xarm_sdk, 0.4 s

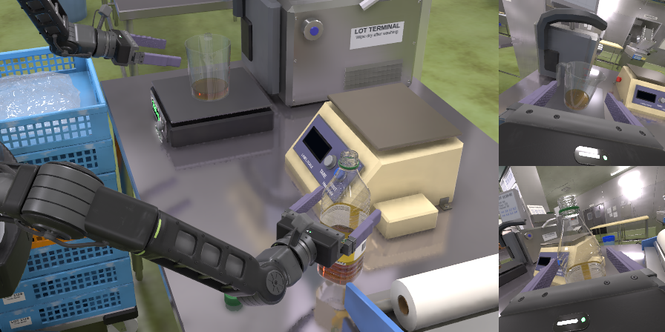R 743 -327 158, 84 55 1, 55 -84 0, 110. L 562 343 216, 95 8 -31, 9 -100 0, 110. Camera 270 -1213 895, 26 80 -55, 95 -32 -1
right.set_servo_cartesian([743.1, -326.6, 158.3, -9.7, -89.7, -137.0])
right.set_gripper_position(846)
left.set_servo_cartesian([562.5, 343.0, 216.0, -179.3, -72.1, 4.4])
left.set_gripper_position(850)

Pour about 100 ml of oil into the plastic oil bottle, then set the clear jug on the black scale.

right.set_servo_cartesian([739.8, -329.5, 158.0, -3.4, -89.7, -143.3])
